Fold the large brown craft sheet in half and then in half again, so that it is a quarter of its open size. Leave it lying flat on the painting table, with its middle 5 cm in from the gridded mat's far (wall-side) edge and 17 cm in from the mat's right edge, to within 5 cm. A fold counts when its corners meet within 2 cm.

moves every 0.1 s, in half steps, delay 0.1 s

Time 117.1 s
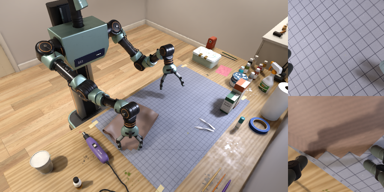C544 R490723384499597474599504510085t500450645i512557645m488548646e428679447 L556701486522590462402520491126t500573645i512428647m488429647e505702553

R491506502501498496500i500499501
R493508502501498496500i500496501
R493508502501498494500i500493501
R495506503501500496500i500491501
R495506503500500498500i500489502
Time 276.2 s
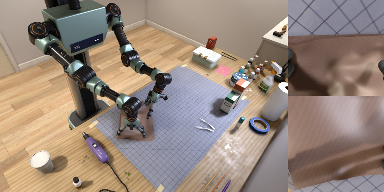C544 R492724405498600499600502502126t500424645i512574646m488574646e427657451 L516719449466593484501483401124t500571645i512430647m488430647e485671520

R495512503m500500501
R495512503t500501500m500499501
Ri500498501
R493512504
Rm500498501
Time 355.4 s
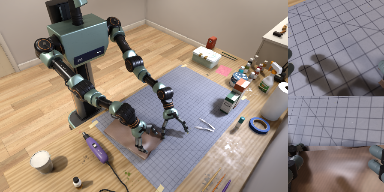C544 R517713386553584488446522419095t500443646i512555646m488555647e425676444 L554722407527572436404512474124t500571646i512430646m488430647e492675509

R496522499 Lt500499500
R497520497
R495518497
R495512495
R493506494
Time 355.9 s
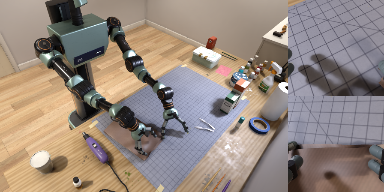C544 R516718386553584488446522419095t500443646i512555646m488555647e424677444 L554722407527572436404512474124t500571645i512430646m488430647e492675509

R493502494
R493502494 Lt500498500
R493500494
R495498495 L497510503
Lt500498501
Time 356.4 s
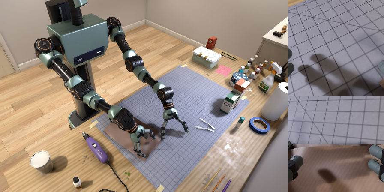C544 R515719384553584488446522419095t500443646i512555646m488555647e423677443 L554722407527572436404512473124t500571645i512430646m488430647e492675509

hold
hold
R500500502
R500502502 Lt500498501
hold
R498502501
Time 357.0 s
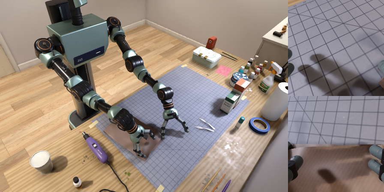C544 R515719384553584488446522419095t500443646i512555646m488555647e423677442 L554722407527572436404512473124t500571645i512430646m488430647e492675509

R498502500 Lt500498501
R497504497
R495504495m500501500
R495504495
R493504494m500503500
R493504494m500505500
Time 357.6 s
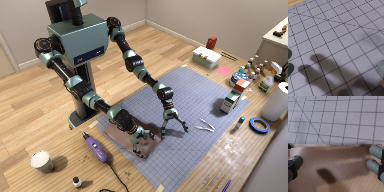C544 R514720383553584488446522419094t500443646i512555646m488553647e423677442 L554722407527572436404512473124t500571645i512430646m488430647e492675509

R494504492
R494504492m500507500
Rm500507499
Rm500507499
R496504499m500508499
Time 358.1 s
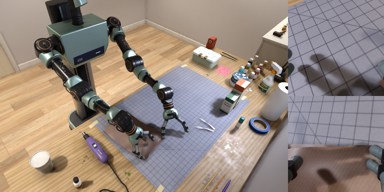C544 R513720381553584488447522418095t500443646i512555646m488553647e423677441 L554722407527572436404512473124t500571645i512430646m488430647e492675509

hold
Rm500507499
hold
Rm500506499
hold
R498506500
R498508500
hold
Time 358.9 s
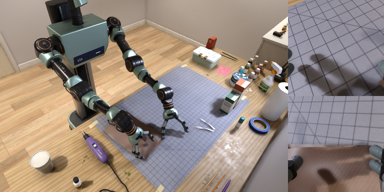C544 R513720381553584488446522418096t500443646i512555646m488557646e422676441 L554722407527572436404512473124t500571646i512430646m488430647e492675509

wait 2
R498508501m500505500 L499512504
L498512508
R498508501502498499500 L497510512
L499510514
L498512516
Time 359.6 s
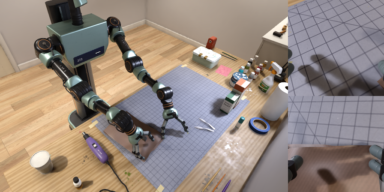C544 R513720381553584488447522418096t500443646i512555646m488556646e422676441 L554722408527572436405512473123t500571646i512430646m488430647e492676510

L500512516
L501512515
R498508500 L501512515
L499512512
Rm500504500 L500512510
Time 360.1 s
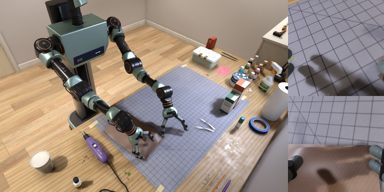C544 R513720381553584488447522418096t500443646i512555646m488556647e422676441 L554722410528571436405512472123t500571646i512430646m488430647e491680512

Lt500499500
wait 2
L501504506
L501496506
L501484504
L500472502
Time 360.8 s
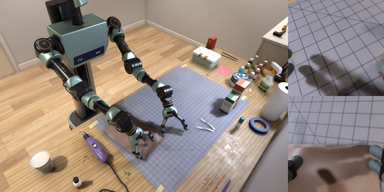C544 R513720381553584488447522418096t500443646i512555646m488556647e422676441 L554722411527572436405512473124t500571645i512430646m488430647e490681512

L493472502505496503500t500501500
R497508503 L490482508509490513500t500501500
L489488510513488515500
L489492510513488515500
L485488511513488515500
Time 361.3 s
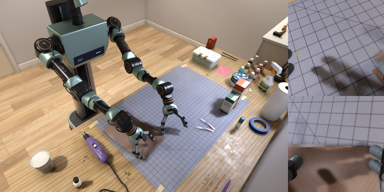C544 R513720381553584488447522418096t500443646i512555646m488556647e422677441 L553718413526577442405508469124t500571646i512430646m488430647e491678510

L482486514512488517500
R498508501 L480484516513488515500
L481484518513488515500
L481486518511486513500
L481488518513486514500
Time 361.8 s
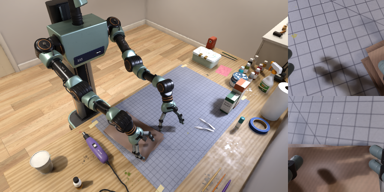C544 R513720381553584488447522418096t500443646i512555646m488556647e422676441 L549715416520587454409499459124t500571646i512430646m488430647e491673508

L479490518513486515500
L479486518513486515500
L479490518511486513500
L479492518511486513500
Rm500503499 L479494518509486513500
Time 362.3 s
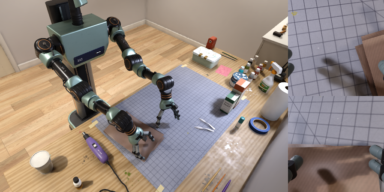C544 R513720381553584488447522418096t500443646i512555646m488556647e422676441 L544712421514593466416493447124t500571646i512430646m488430647e491670506

L477494519509486513500
L469496527511480515500
Rm500503500 L463496534510474517500
L458498537508470516500
L457500539506470518500
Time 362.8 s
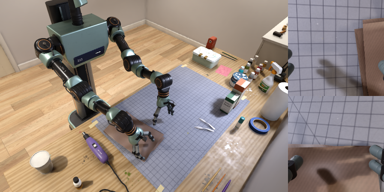C544 R513720381553584488447522418096t500443646i512555646m488556646e422676441 L536711427506597476428488432124t500571646i512430646m488430647e489672506

Rm500503501 L457500539502472517500
L457500539500472516500
L458500537498470518500
L458500537493470519500
L457500539489472520500
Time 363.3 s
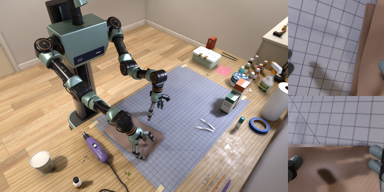C544 R513720381553584488447522418096t500443646i512555646m488556647e422676441 L525711437498597478451479415124t500571646i512430646m488430647e482684510

L459502539487472519500
L470500532487478517500
L475500525490484516500
L479500519488486514500
L479500519488486514500
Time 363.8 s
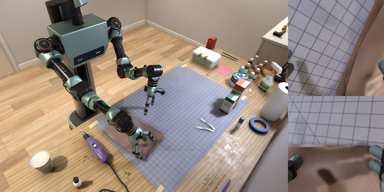C544 R513720381553584488447522418096t500443646i512555646m488556647e422676441 L516711446488593465475464410124t500571646i512430646m488430647e476696517

L479500519490486514500
L479500519490488514500
L479502519490488514500
L477500519492486515500
L469500525493482521500
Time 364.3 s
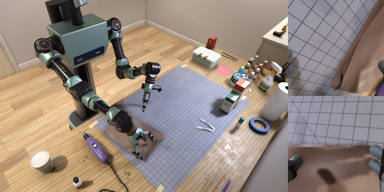C544 R513720381553584488447522418096t500443646i512555646m488556647e422676441 L510711451482587455491453412124t500571646i512430646m488430647e473703525

L463500532491478527500
L468502529492478531500
L478500521497480530500
L489500512499488520500
hold
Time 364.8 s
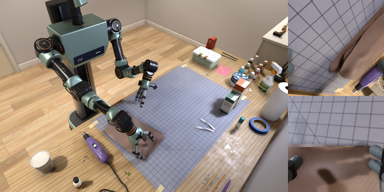C544 R513720381553584488447522418096t500443646i512555646m488556647e422676441 L502711457472579445519449416124t500571646i512430646m488430647e471710535

hold
hold
hold
Rm500503499
L500500498
L501500496
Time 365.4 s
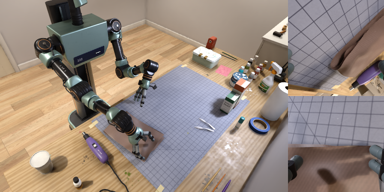C544 R513720381553584488447522418096t500443646i512555646m488556646e422676441 L502711458471578445522449417124t500571646i512430646m488430647e472710536

hold
hold
hold
R495492503m500502501
R495478503504500499500
R501456506505500497500m500500501
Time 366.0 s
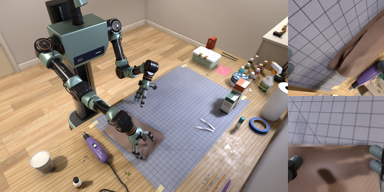C544 R513719381553584488447522418097t500443646i512555646m488558646e422676441 L502711457471578445522449417124t500571646i512430646m488430647e472710535

R511444515505498495500m500498500
R527450540506498493500
R545462561507498489500m500498500
R557478576509496488500
R559488576509496488500
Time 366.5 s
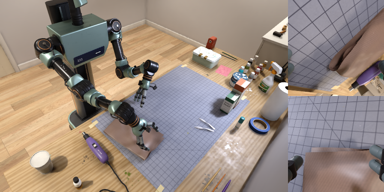C544 R520708390559581494450530419096t500443646i512556646m488556647e425675443 L502711457471578445522449417124t500571646i512430646m488430647e472710535

R559494576510496486500
R557496576510496486500
R556498576511496488500
R553502571511496490500
R540508555509498490500
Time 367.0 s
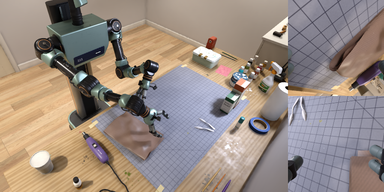C544 R537707410567574503457543421096t500443646i512556646m488556647e431674451 L502711457471578445522449417124t500571646i512430646m488430647e472710535

R527512540506498491500
R511508521
hold
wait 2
R498498501
R498500501500500498500 L500496502499506498500t500503500i500497500m500497500
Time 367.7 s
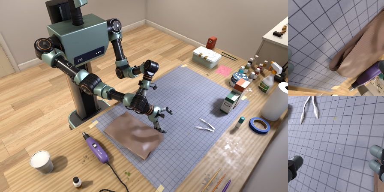C544 R542709417570571507460548422096t500443646i512556646m488556647e433674454 L502711457471578445522449417124t500571646i512430646m488430647e472710535

R496500499503498495500 L499492504494516490500
R494502499506498493500 L499490506491524487500
R494504499506498493500 L498490508489528485500
R496504501503498495500 L498490508489526485500
R498508501 L498490508487526485500
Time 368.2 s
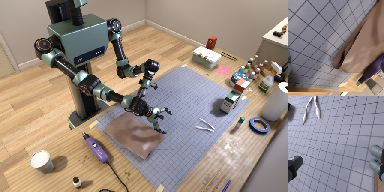C544 R542710417573568510463552423096t500443646i512556646m488556647e432675454 L502710458468577445505444418126t500574645i512427646m488427647e474710536

R498510501500500498500 L499492506487528486500
R498510501 L499492506489528487500
R498510501 L499492506489526487500
R498506501 L499492506487526486500
R498504501 L499492506487528485500
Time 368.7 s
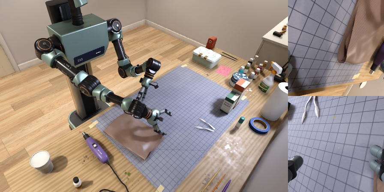C544 R542713417574567511464553423096t500443646i512556646m488556647e431676453 L502708460465576445478436426126t500574645i512427646m488427647e477710538

R498506501 L499492504487528485500
R496506501 L499494504487526486500
L499494504487526486500
R498502501 L497494503487526486500
R498500501 L498494501487526486500
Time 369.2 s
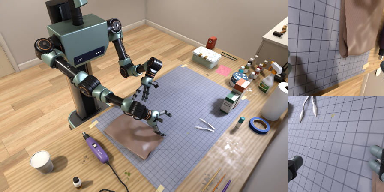C544 R542715417574567511464553423096t500443646i512556646m488556647e431676453 L502707461461574445453433442126t500574645i512427646m488427647e479709539

R498500501 L498494501487526486500
L498494501484526488500
L498496501484526488500
L498496500485526486500
L499494498485526486500
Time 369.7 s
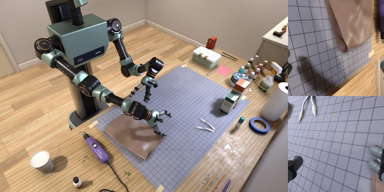C544 R542716416574567511464553423096t500443646i512556646m488556647e431675453 L502706461456572446434433465126t500574645i512427646m488427647e481709540

L497496497484524488500
L497496497484524488500
L497496497485526486500
L497496495485526486500
L496498493483524487500
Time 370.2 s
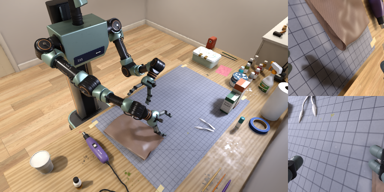C544 R542716416574567511464553423096t500443646i512556646m488556647e431675453 L502705460452570446421439491126t500574645i512427646m488427647e483708539

L496498493483524487500
L498496493483524487500
Rm500501499 L496496491483524487500
L496498491483524487500
L497498489483524487500
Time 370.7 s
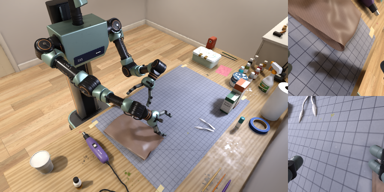C544 R542716417574567511464553423096t500443646i512556646m488556647e431675453 L501705458448567447416450519126t500574645i512427646m488427647e484707538

L497498489483524487500
Rm500500501 L497498489481522487500
R496498501 L495500488481522487500
L495500486481522487500
L495500486483522487500
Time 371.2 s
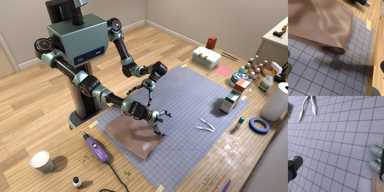C544 R542716417574567511464553423096t500443646i512556646m488556647e431676453 L500705455444564447418465544126t500574645i512427646m488427647e484706536

L496500484481522487500
L496500484480522489500
L496500484480522489500
L498500485481522487500
Rm500502500 L496500484479522486500
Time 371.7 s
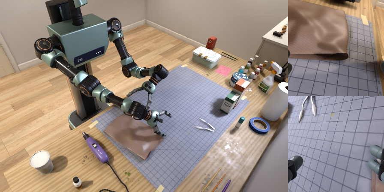C544 R542716416574567511464553423095t500443646i512556646m488555647e431676453 L499705450440561448426483565126t500574645i512427646m488427647e484704533

L496502484478522488500
Rm500502499 L496502484478522488500
L496502484478520488500
L496502484479520486500
L496502484479520486500
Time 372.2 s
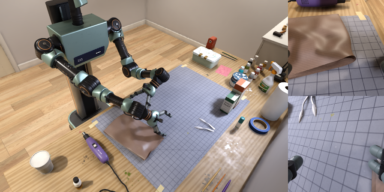C544 R542716416574567511464553423096t500443646i512556646m488555647e431676453 L499706446436557449440505580126t500574645i512427646m488427647e485702530

Rm500502500 L496502484478520488500
L496502484478520488500
L497504487478520488500
L497504487476520488500
Rm500502500 L497504487476518488500
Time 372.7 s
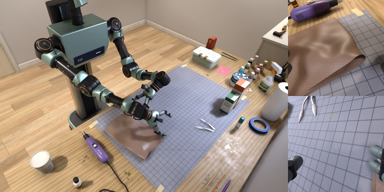C544 R542716416574567511464553423096t500443646i512556646m488556646e431676453 L498707442433554450458528586126t500574645i512427646m488427647e485700527

L497504487476518488500
L499506489476520488500
L498506491476520488500
L498508493476518490500
Rm500503500 L498508493476518490500
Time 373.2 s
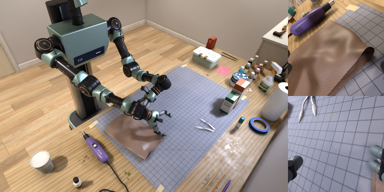C544 R542716416574567511464553423096t500443646i512556646m488556647e431676453 L498709439429551451477550584126t500574645i512427646m488427647e487697525

L498508491482514491500
L493510486
L491510485
L491508487
L494504492
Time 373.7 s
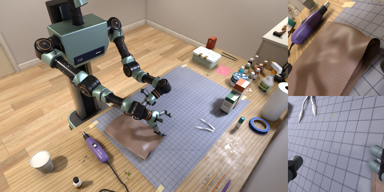C544 R542716416574567511464553423096t500443646i512556646m488556647e431676453 L497712435427548451488562578126t500574645i512427646m488427647e487696523

hold
L500498500
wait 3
R498500501
R498502501
Rm500504499
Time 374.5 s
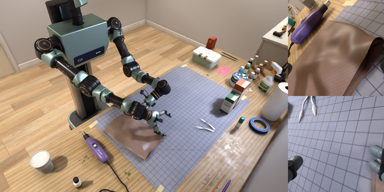C544 R542716416574567511464553423096t500443646i512556646m488556647e431676453 L496713434427548451488561578126t500574645i512427646m488427647e487695523

hold
R497502503
hold
hold
L489496495
L480496489
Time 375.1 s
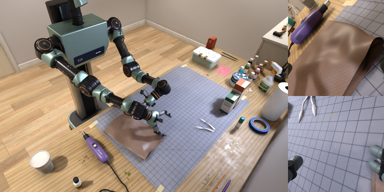C544 R542716416574567510464552423096t500443646i512556646m488555646e431676453 L496713434427548451488561578126t500574645i512427646m488427647e487695523

R496504501 L477496486
Rm500505500 L477496486
Rm500505500 L479498486
L483502487
Rm500506500 L483502487
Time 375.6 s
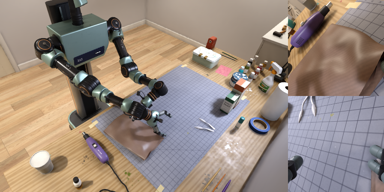C544 R542716416574567510464552423095t500443646i512556646m488555647e431676453 L491712431427548451488561578126t500574645i512427646m488427647e483695520

L484502488
L489502493
Rm500507499
hold
hold
R497504503m500508499 L495498503
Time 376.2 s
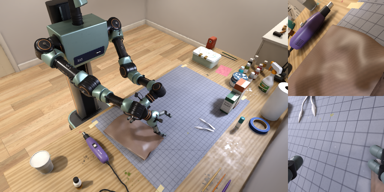C544 R542716416574567510464552423095t500443646i512556646m488555647e431676453 L488713429427548451488561578126t500574645i512427646m488427647e481695519

L490500506
L488500507
Rm500508499 L486500507
L486500507
Rm500508499 L487500509
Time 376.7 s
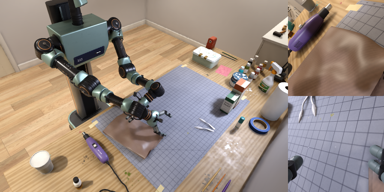C544 R542716416574567510464552423095t500443646i512556646m488555647e431676453 L486713430427548451488561578126t500574646i512427646m488427647e479697520

L492500506
Rm500509499
hold
Lt500502499
R498502501t500496500i500504500m500513498
R498492501t500488500i500513500m500523496
R496480499500500500500t500484501i500515501m500528496
